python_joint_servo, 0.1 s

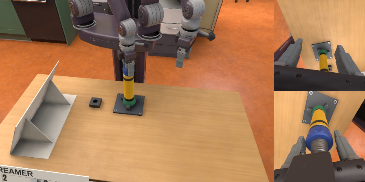R joints -58 19 32 94 1 35 109, 261 137 273, 0 0 -100, -78 -62 0, 66. L joints 47 -6 23 121 0 43 -150, 246 389 376, 0 0 -100, 97 -23 0, 74. Torso joints 812. Base. Camera 978 395 893, -67 -20 -71, -29 96 1
right.servo_j([-1.014, 0.328, 0.566, 1.634, 0.010, 0.611, 1.906])
right.gripper.move(0.066)
left.servo_j([0.816, -0.111, 0.400, 2.104, -0.005, 0.743, -2.617])
left.gripper.move(0.074)
torso.move(0.812)
base.move(0.000, 0.000, 0.000)

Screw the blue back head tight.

right.servo_j([-1.015, 0.331, 0.565, 1.631, 0.010, 0.614, 1.417])
